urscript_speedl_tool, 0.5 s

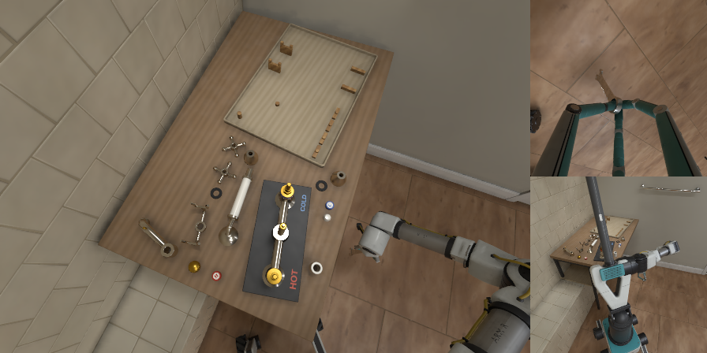R 446 1112 80, 32 95 -3, 94 -32 -11, 0, tips 0 -4 199, 4 3 200, -4 3 200. Base. Camera 1444, 0 93 36, 100 0 0

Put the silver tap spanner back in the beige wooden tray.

speedl(in_tool([-0.038, 0.005, -0.154, 0.15, -0.28, 1.04]), a=5)
rq_move(234)
set_thumb([0.000, 0.000, 0.000])
set_index([0.000, 0.000, 0.000])
set_middle([0.000, 0.000, 0.000])
set_base([0.000, 0.000, 0.000])
